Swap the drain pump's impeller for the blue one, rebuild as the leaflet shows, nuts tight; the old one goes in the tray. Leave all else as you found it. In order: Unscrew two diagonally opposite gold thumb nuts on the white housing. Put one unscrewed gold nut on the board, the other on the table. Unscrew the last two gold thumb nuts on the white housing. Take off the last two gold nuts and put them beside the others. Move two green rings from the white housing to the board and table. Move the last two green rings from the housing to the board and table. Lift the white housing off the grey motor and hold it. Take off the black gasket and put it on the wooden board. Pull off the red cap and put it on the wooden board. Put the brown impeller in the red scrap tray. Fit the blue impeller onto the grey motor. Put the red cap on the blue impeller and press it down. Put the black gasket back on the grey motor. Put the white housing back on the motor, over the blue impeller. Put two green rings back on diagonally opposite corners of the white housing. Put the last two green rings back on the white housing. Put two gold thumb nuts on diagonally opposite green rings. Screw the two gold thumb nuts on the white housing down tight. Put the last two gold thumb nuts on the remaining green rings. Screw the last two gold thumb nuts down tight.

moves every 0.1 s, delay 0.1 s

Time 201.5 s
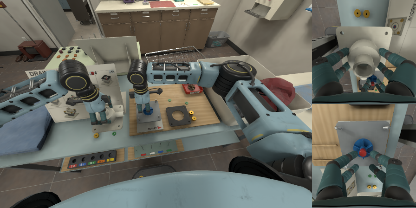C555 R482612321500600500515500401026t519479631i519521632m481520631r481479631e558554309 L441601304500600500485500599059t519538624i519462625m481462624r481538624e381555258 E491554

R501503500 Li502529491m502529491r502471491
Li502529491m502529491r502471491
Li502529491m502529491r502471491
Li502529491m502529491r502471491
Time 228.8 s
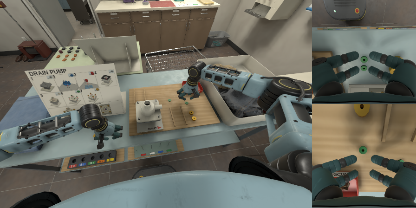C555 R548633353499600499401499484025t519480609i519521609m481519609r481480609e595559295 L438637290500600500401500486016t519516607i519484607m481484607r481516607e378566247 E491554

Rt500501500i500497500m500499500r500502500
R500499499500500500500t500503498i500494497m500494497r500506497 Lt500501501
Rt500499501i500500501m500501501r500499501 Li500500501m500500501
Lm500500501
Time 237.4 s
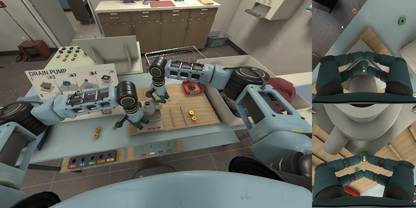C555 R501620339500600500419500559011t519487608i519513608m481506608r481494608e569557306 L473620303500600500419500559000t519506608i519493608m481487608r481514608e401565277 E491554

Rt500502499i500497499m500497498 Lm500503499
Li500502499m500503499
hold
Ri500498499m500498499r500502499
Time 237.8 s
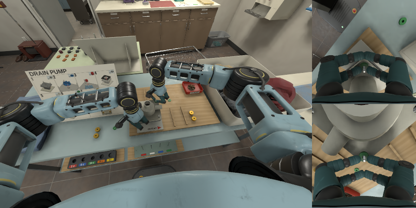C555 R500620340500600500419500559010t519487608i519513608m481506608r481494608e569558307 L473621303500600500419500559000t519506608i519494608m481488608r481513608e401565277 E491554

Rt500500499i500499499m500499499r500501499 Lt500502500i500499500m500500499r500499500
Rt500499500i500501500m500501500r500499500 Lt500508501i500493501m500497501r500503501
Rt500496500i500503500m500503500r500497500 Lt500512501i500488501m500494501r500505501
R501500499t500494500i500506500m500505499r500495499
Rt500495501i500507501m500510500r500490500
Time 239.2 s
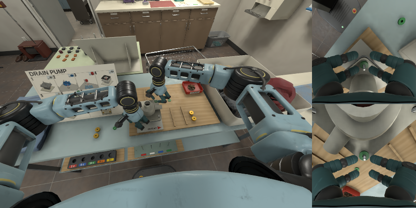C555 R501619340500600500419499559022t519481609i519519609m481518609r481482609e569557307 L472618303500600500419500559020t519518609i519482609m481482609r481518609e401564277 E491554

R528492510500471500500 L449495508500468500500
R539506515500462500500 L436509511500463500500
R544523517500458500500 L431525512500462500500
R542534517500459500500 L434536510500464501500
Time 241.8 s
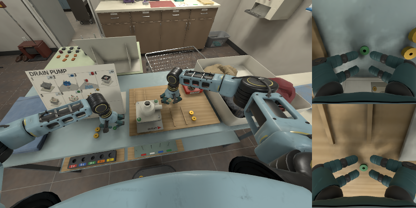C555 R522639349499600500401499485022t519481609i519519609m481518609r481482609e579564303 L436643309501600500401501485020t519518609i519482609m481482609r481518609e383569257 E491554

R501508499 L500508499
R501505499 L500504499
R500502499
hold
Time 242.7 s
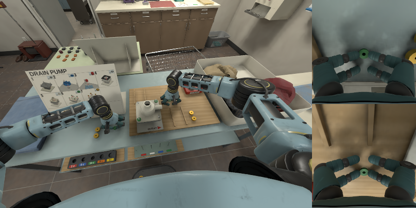C555 R522642349499600500401499485014t519485609i519515609m481515609r481484609e579565303 L436645309501600500401501485014t519515609i519484609m481486609r481514609e384571257 E491554

Rt500505500i500495500r500499500 Lm500505500r500495500
Rt500505500i500495500 L500500499500500500500m500505500r500495500
Rt500505500i500495500 L501500499m500505500r500495500
Rt500505500i500495500 Lm500505500r500495500
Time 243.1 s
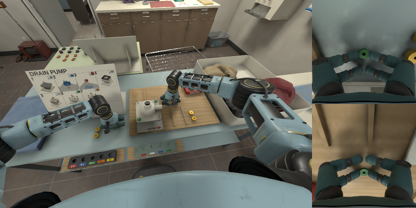C555 R522642349499600500401499485002t519491609i519510609m481516609r481484609e579565303 L436645309500600500401500484016t519516609i519483609m481491609r481509609e384571257 E491554

R501500499t500504500i500495500 Lt500499500i500501500m500500499r500500499
Rt500500499i500499499m500498499r500502499 Lt500497499i500504498m500502498r500499498
Rt500501498i500497497m500495498r500505498 Lt500497498i500505497m500502497r500498497
Lt500497498m500503498r500497498
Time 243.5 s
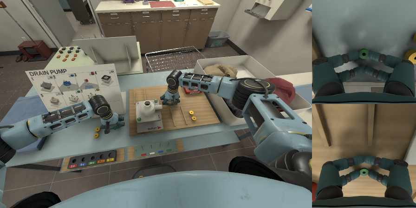C555 R522642349499600500401499485000t519494609i519507609m481516609r481484609e579565302 L436645309500600500401500484014t519515609i519484609m481493608r481507608e384571257 E491554

Rt500502498m500495498r500505498
Rt500502499i500497498 Li500502500
R500498500 L500499500i500502500
R501497500 L500497500
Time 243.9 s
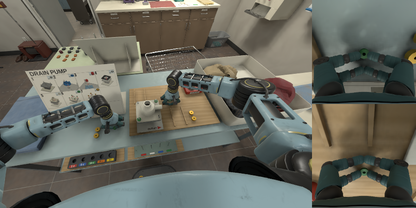C555 R522642349499600500401499485000t519494608i519507608m481514608r481487608e579565303 L436645309500600500401500484010t519513607i519487607m481494608r481507608e384571257 E491554

R500493500 L500494500r500497499
R500490499 L500491499i500502499m500503499
R500488498 L500488498t500498500
R501488498 L500488498
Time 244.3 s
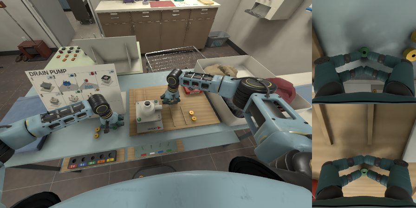C555 R522640349499600500401499485000t519494608i519507608m481513608r481487608e579565302 L436643309500600500401500484008t519513607i519488607m481494608r481506608e384570257 E491554

R501488499 L500488499i500501500r500497498
R501490500 L500490500t500497502i500503503m500502501r500498501
R501493500 L500493500t500497502
R500496499 Lt500496501i500503501
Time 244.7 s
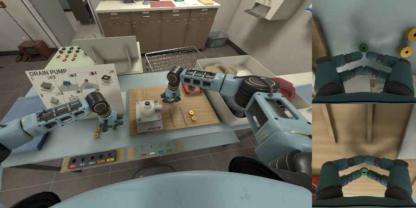C555 R522636349499600500401499485000t519494608i519507608m481513608r481487608e580563302 L436640309500600500401500484004t519510609i519490608m481494609r481506609e383569256 E491554

R500498499 Lt500495500i500505500
Lt500499499i500501499m500503498r500497498
Lt500498498i500504498m500506496r500494496
L501499499t500498498i500504497
L501498499t500501499i500500498m500502497r500498497
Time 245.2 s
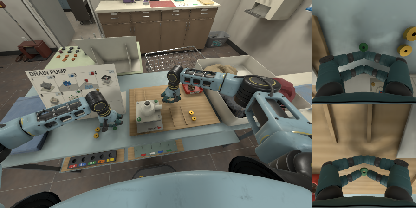C555 R522636349499600500401499485000t519494608i519507608m481513608r481487608e580563302 L436639309500600500401500484000t519507608i519493608m481494610r481506610e383568256 E491554

L502496499t500508501i500493501m500493499r500507499
Lt500511501i500488501m500488499r500512499
Lt500510501m500489500r500511500
Lm500492500
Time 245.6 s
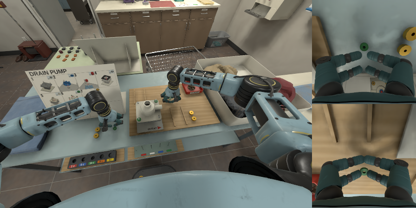C555 R522636349499600500401499485000t519494608i519507608m481513608r481487608e580563302 L436638309500600500401500484012t519515609i519486609m481487609r481513609e383568257 E491554

L500499499
hold
L500500499
L500507498500501499500
L500514497
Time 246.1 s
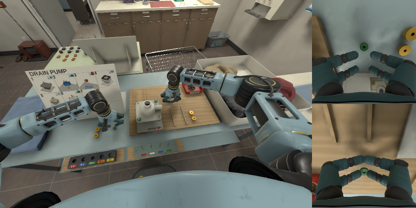C555 R522636349499600500401499485000t519494608i519507608m481513608r481487608e580563302 L436638309500600500401500484020t519519609i519482609m481481609r481518609e383568256 E491554

L500517497
L500516498
L501512499
L500508499
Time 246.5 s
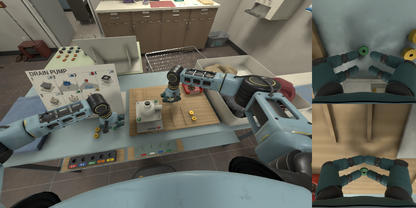C555 R522636349499600500401499485000t519494608i519507608m481513608r481487608e580563302 L436643308501600500401501485021t519519609i519482609m481481609r481518609e384570256 E491554

L500504499
hold
hold
L501500499t500495500i500505500m500505500r500495500
L501500498500500501500
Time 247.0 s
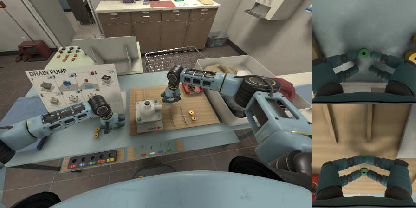C555 R522636349499600500401499485000t519494608i519507608m481513608r481487608e580563302 L436645308501600500401501485020t519519609i519482609m481481609r481518609e384571256 E491554

Lt500495500i500505500m500505500r500495500
Lt500501500i500500499m500505500r500495500
Lt500501500i500499500m500505500r500495500
Lm500505500r500495500
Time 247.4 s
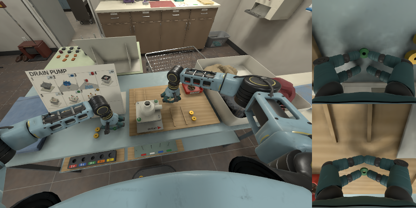C555 R522636349499600500401499485000t519494608i519507608m481513608r481487608e580563302 L436645308500600500401500485013t519515609i519485609m481487609r481513609e384571256 E491554

Lm500505500r500495500
Lm500505500r500495500
Li500501500m500501500r500500499
Lt500498499i500503498m500502498r500499498
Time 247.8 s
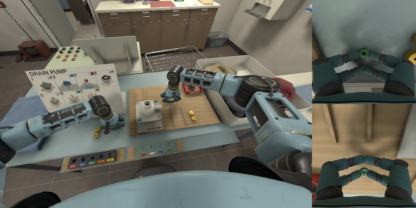C555 R522636349499600500401499485000t519494608i519507608m481513608r481487608e580563302 L436645308500600500401500485015t519516609i519484609m481493609r481507609e384571256 E491554

Lt500497498i500505497m500502497r500497497
hold
Lt500497499m500503498
Li500502500
L501498499i500502500
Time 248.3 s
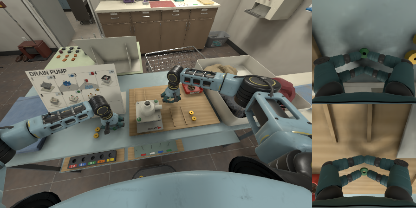C555 R522636349499600500401499485000t519494608i519507608m481513608r481487608e580563303 L436645308500600500401500485009t519513608i519487607m481493608r481506608e384571257 E491554

L501496499
L501493499i500503499r500497498
L500491499t500498499
L500489499
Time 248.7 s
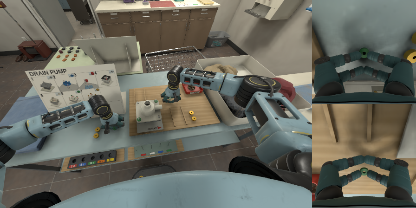C555 R522636349499600500401499485000t519494608i519507608m481513608r481487608e580563302 L437644308500600500401500485009t519513608i519488608m481493608r481506608e384571256 E491554

L500488499
L501488499
L500489499
hold
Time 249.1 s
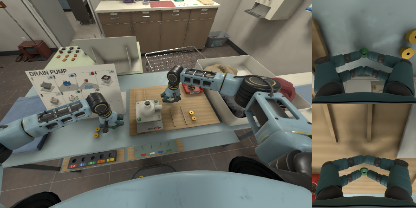C555 R522636349499600500401499485000t519494608i519507608m481513608r481487608e580563302 L437640308500600500401500485009t519513608i519487608m481493608r481506608e383569256 E491554

hold
hold
hold
R500491498500499500500 L501491500500499500500
R499482496500497500500 L502482501500497500500
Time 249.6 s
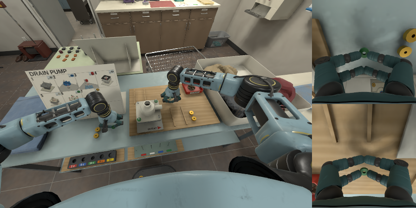C555 R522636349499600500401499485000t519494608i519507608m481513608r481487608e580563302 L436639308500600500401500485009t519513608i519487608m481493608r481506608e383569256 E491554

R497470491500494500500e505485501 L506470504501494500500e500489506
R495462484500490500500 L511462508500490500500
R490457473500485500500 L520456515500485500500
R487455464500481500500 L528455522500481500500
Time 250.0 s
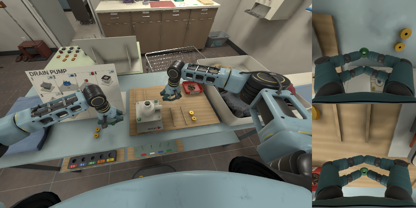C555 R521625346499600501403499477000t519494608i519507608m481513608r481487608e582559302 L439629310500600500403500477009t519513608i519487608m481493608r481506608e383566258 E491554

R484459457499478500500 L534460527500478500500
R483464453499477499500 L537466529500477500500
R482472451499476499500 L537473529500477500500
R481478450499477500500e497491502 L536478529500477500500
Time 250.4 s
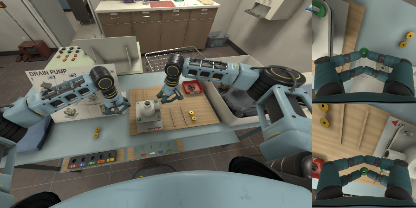C555 R515612331499600501412500453000t519494608i519507608m481513608r481487608e585554302 L450615319500600500412500453009t519513608i519487608m481493608r481506608e391563269 E491554

R481485450499477500500e495492503 L535483529501477500500
R482492452499477500500 L534489528501478500500
R485501458499478500500 L530495525501479500500e534496521
R487509466499480500500 L525501520501481500500e529497516
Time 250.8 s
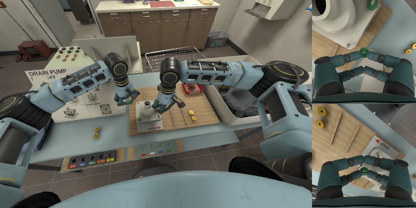C555 R509607315499600501428500431000t519494608i519507608m481513608r481487608e584550302 L462610330500600499428499431009t519513608i519487608m481493608r481506608e404562279 E491554

R492517477499486500500 L517508514502486500500
R495520486499491500500 L509513507502491499500
R498519493499495500500 L503514502501495499500
R499515497t500502499 L500512500
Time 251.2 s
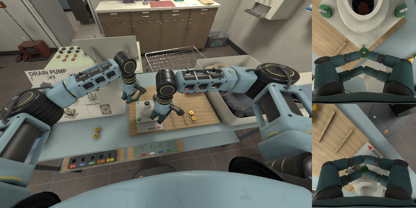C555 R506612308499600500440500420000t519494608i519507608m481512607r481488607e582553303 L468613334500600500440500420009t519513608i519487608m481493608r481506608e411562283 E491554

Ri500496498
L499504499501500500500
Rm500499500
Rt500503499r500501500
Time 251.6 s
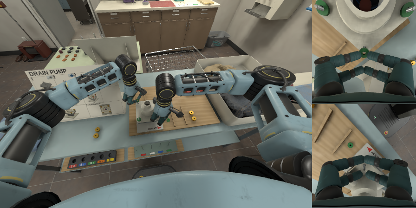C555 R506615308499600500441499419000t519494608i519506608m481511607r481489607e581555303 L468615335500600500441500419009t519513608i519487608m481493608r481506608e412563283 E491554

hold
hold
R500500499i500496498
Rm500499500
hold
Rt500503498i500495497r500501500 Li500504497
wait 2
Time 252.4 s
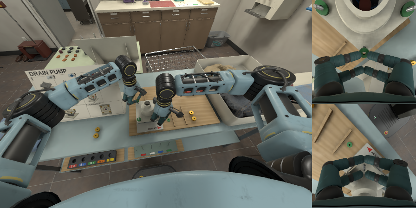C555 R506615308499600500441499419000t519495609i519506609m481509607r481491607e581555303 L468615335500600500441501419009t519513608i519487608m481493608r481506608e411563283 E491554

L500500498
hold
L499502498
L499503499
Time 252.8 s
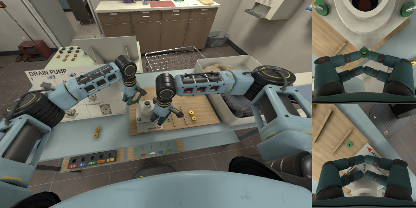C555 R506615308499600500441499419000t519495609i519506609m481509607r481491607e581555303 L468615334500600501441501419009t519513608i519488608m481493608r481506608e411563283 E491554

L500504499
L500504499
L500503499
hold
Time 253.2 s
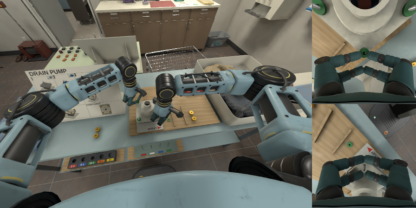C555 R506615308499600500441499419000t519495609i519506609m481509607r481491607e581555303 L468617334500600500441501419009t519513608i519488608m481493608r481506608e411564283 E491554

hold
hold
L500505499
L500510499
L500511499
